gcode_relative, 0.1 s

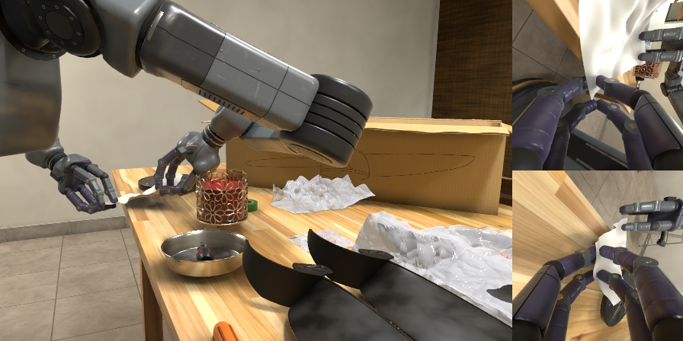R 513 -45 56, 0 70 -71, 8 71 70, 0, tips 22 -6 178, 22 12 177, -22 8 178, -22 -9 178. L 454 114 16, -8 -88 -47, -5 -47 88, 0, tips 22 4 177, 22 -11 177, -22 -8 177, -22 5 177. Camera -379 -660 296, 91 38 -18, 39 -92 0

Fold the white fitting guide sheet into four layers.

T2 G91 G1 X-0.2 Y1.4 Z0.3
